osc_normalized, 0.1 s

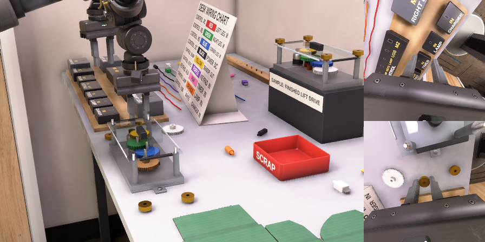R 481 -42 847, 0 0 -100, -100 -3 0, 25. L 433 192 954, 0 0 -100, -94 -33 0, 35. Base. Camera 251 -1207 1272, 27 90 -35, 95 -30 -3

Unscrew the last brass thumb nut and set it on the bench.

[0.000, -0.002, -0.043, 0.000, 0.000, 0.000, 0.61, 0.000, 0.000, 0.000, 0.000, 0.000, 0.000, 0.36, 0.000, 0.000, 0.000]
